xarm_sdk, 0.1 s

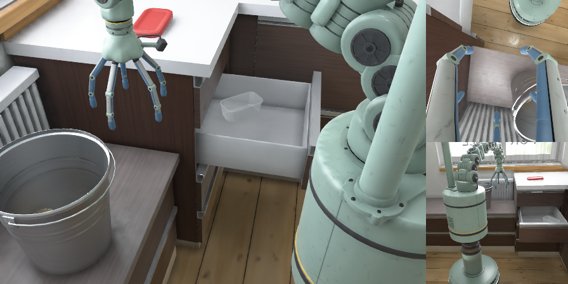R 575 253 858, 0 0 -100, -5 100 0, 173, tips 0 -93 192, 88 -28 192, 54 75 192, -54 75 192, -88 -28 192. Camera -247 540 1430, 65 -42 -63, -54 -84 1
arm.set_servo_cartesian([574.9, 252.8, 858.2, -180.0, 0.0, -177.3])
arm.set_gripper_position(805)
arm.move_thumb(0.0, -92.5, 191.7)
arm.move_index(87.7, -28.5, 191.9)
arm.move_middle(54.4, 74.9, 191.9)
arm.move_ring(-54.4, 74.9, 191.9)
arm.move_little(-87.7, -28.5, 191.9)

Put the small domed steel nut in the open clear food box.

arm.set_servo_cartesian([570.2, 267.8, 863.2, -179.8, 0.5, -169.3])
arm.set_gripper_position(724)
arm.move_thumb(0.0, -84.5, 191.7)
arm.move_index(77.7, -25.5, 191.9)
arm.move_middle(48.4, 65.9, 191.9)
arm.move_ring(-48.4, 65.9, 191.9)
arm.move_little(-77.7, -25.5, 191.9)
